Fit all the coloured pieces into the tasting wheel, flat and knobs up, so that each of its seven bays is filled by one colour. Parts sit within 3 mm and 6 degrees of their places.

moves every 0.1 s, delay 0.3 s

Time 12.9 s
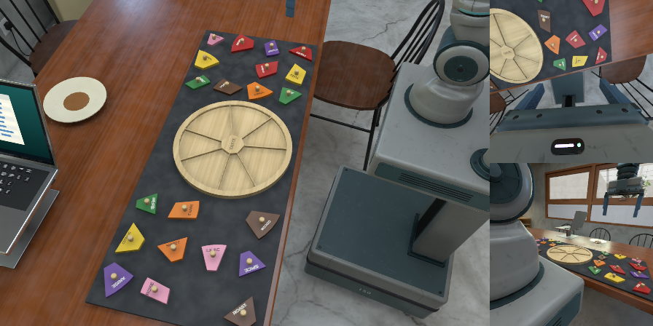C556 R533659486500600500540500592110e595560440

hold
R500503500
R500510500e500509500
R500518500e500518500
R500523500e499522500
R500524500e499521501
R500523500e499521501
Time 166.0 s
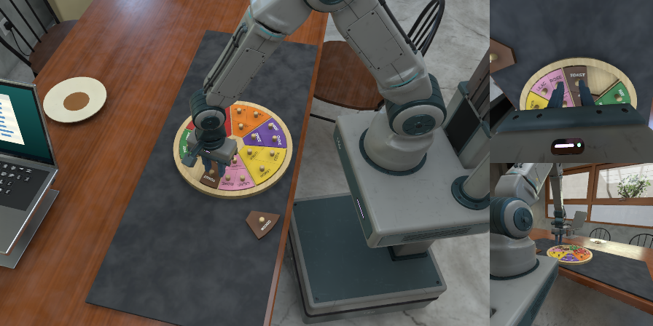C556 R481718392500600500409500542032e533590402

R535500462
R535501463
R531504467500501500500
R526507472
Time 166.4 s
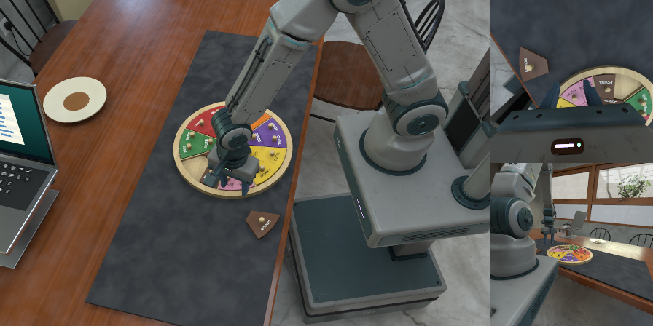C556 R495717377500600500410500543046e540586394

R518510480
R512512487
R506509494
hold
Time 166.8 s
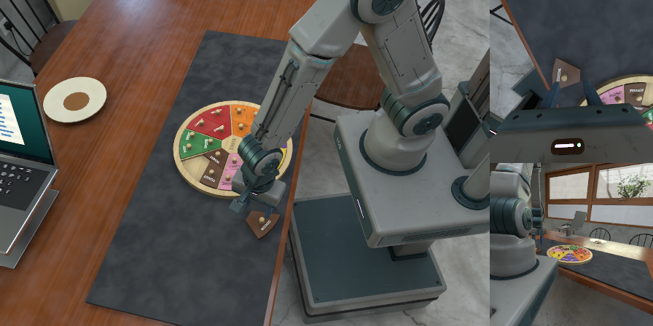C556 R507720365499600500410499544046e544585386

hold
hold
R499509500
R498516500
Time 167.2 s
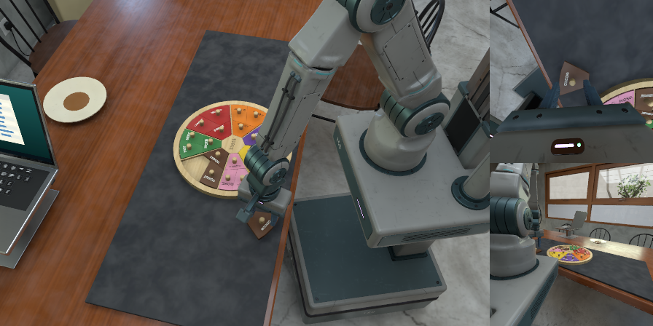C556 R508723363500600500410500544046e542586384

R498514500
R499508500500500500460
R500503500500500500460
R500501500500500500460
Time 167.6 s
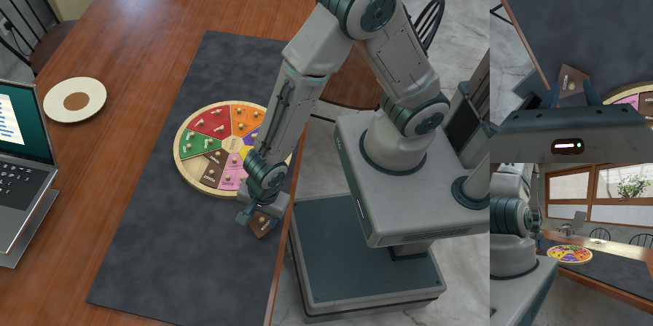C556 R508727363500600500410500544046e539589382

hold
R500498500
R500489500
R499479501500501500500
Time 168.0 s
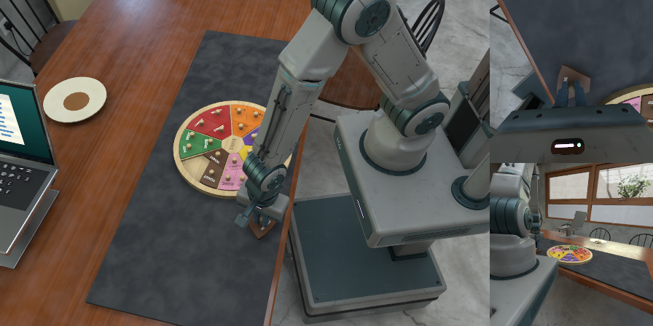C556 R508728363500600500410500544011e538590382

R496476505500506500500
R490479510500512499500
R482484517500520499500
R476488522500528500500e502498504
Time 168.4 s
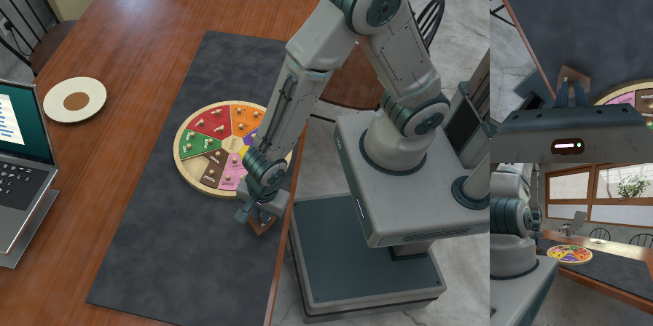C556 R507721364499600500412499548011e543586385

R472493527500533500500
R469497529500536500500
R467499532500538500500
R468499531501538500500
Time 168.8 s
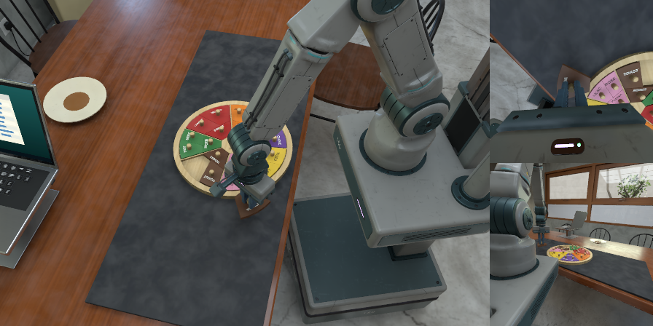C556 R497716373500600500437500578011e544585388

R468500531501538500500
R468501531500538501500
R468502531500538501500
R469502530500537500500
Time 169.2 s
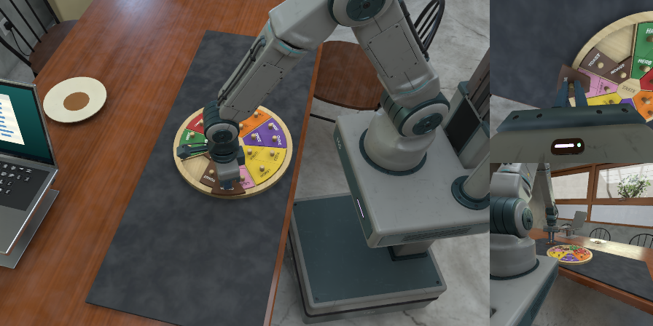C556 R483715386501600500490500600011e537588389

R472503527500533500500
R476504523500528500500
R483506517500520500500
R489506511501513501500
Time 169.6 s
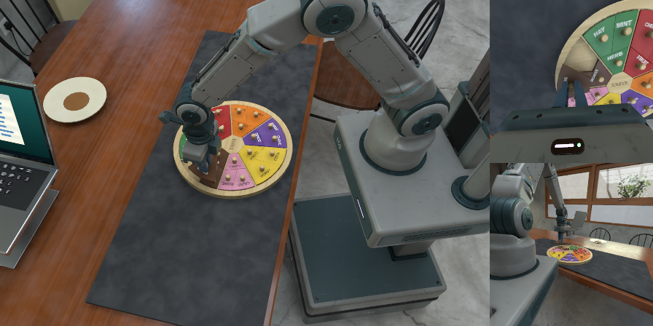C556 R470716399500600500544500590011e529594390

R495504505501506501500
hold
hold
hold
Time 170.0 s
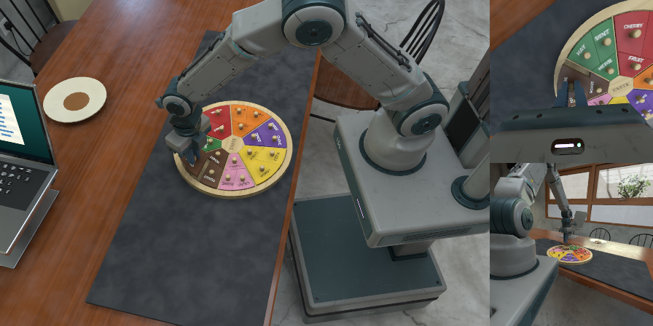C556 R464718404500600500562500578011e525598389

R501505501495500504500
R502510502491500507500
R502511502493500506500
R501510500
R503507501
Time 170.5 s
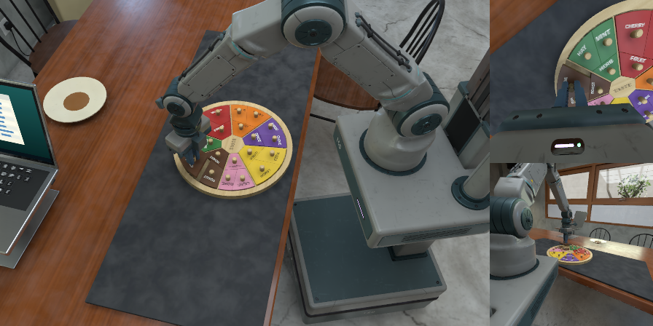C556 R464720404496600496562506578011e525598395

R504504504501500499500
R503505502505500496500
R501507499508500492500
R501506499506500494500
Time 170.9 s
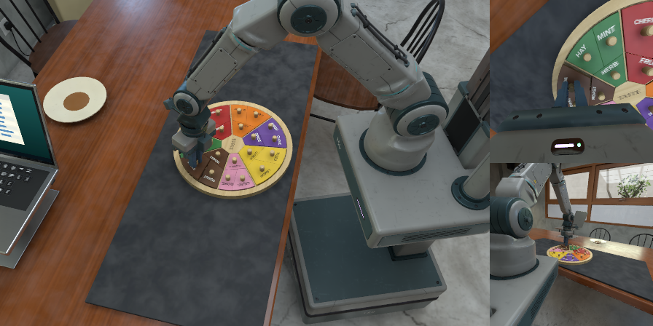C556 R465724405493599492562511578011e524598397

hold
hold
R502500500500500499500
R502500500500500499514
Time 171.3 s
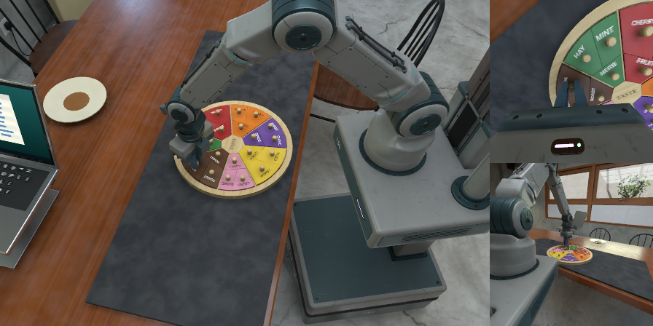C556 R465726405499600500562501578011e522601390

R502500500500500499513
hold
hold
R500498500
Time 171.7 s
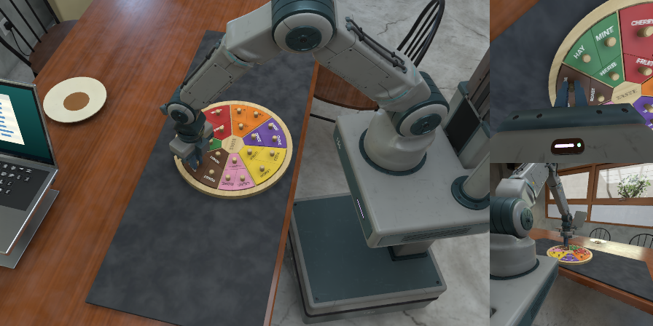C556 R466726405500600500562500578025e522601390

R500489500
R499478500500500500540
R500467500500500500540
R500460500500500500540
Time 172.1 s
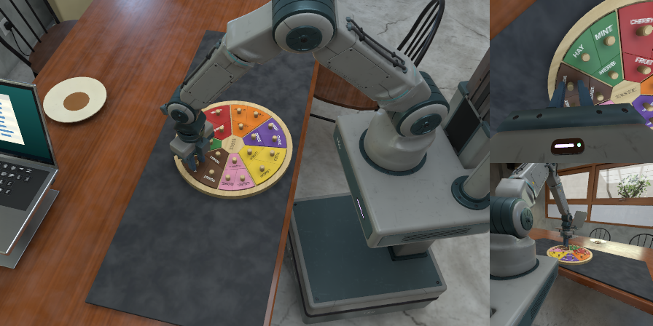C556 R466724405500600500562500578024e523600390

R500456500500500500540
R499456500500500500540
R499459500
R500465500
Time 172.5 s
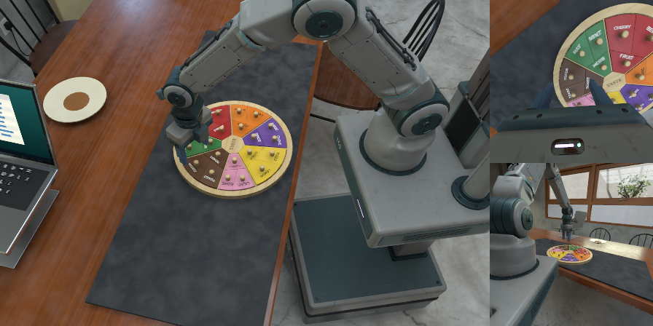C556 R466707405500600500562500578099e531593390

R500473500
R500481500
R500491500
R500498500
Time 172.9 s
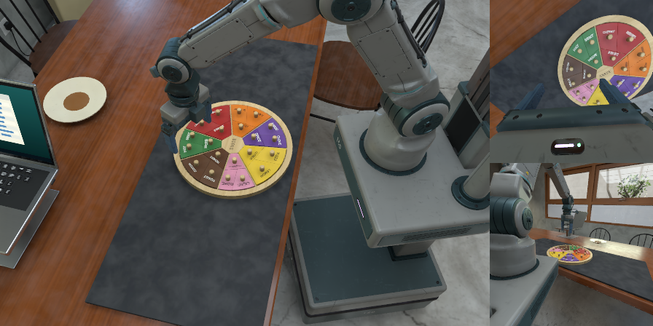C556 R466692405500600500562501578110e539587391

hold
hold
hold
hold
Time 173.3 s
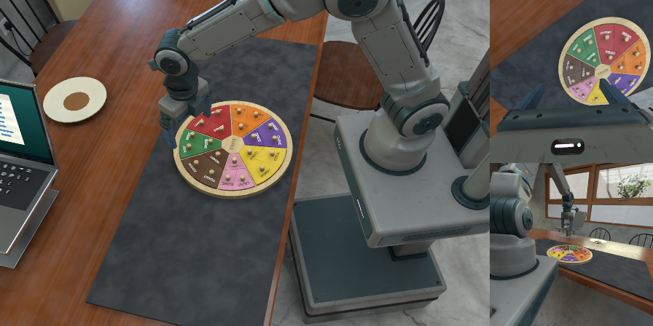C556 R466690405500600500562500578110e540586391

hold
hold
hold
hold
